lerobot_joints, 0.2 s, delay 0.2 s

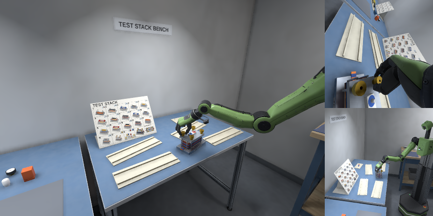R joints 36 4 68 -64 -25, 691 -214 110, 10 -31 -95, 95 30 0, 17, tips 15 29 124, 25 61 125, 6 63 126, -10 40 62. Torso joints 790. Base. Camera 539 613 559, 31 -89 -32, -94 -33 1
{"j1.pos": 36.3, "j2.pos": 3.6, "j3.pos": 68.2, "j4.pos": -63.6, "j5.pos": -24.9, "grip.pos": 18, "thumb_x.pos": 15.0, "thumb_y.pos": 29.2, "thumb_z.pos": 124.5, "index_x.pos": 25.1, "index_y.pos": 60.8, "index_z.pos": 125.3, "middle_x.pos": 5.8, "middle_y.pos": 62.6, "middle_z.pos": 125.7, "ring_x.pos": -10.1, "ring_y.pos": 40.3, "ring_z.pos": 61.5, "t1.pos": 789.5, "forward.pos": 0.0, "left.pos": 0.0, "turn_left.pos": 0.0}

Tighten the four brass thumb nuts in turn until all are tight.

{"j1.pos": 38.9, "j2.pos": 4.9, "j3.pos": 64.9, "j4.pos": -66.3, "j5.pos": -3.3, "grip.pos": 3, "thumb_x.pos": 20.8, "thumb_y.pos": 69.8, "thumb_z.pos": 104.5, "index_x.pos": 21.1, "index_y.pos": 42.7, "index_z.pos": 117.1, "middle_x.pos": 4.8, "middle_y.pos": 40.4, "middle_z.pos": 114.4, "ring_x.pos": -10.1, "ring_y.pos": 41.5, "ring_z.pos": 57.1, "t1.pos": 789.6, "forward.pos": 0.0, "left.pos": 0.0, "turn_left.pos": 0.0}
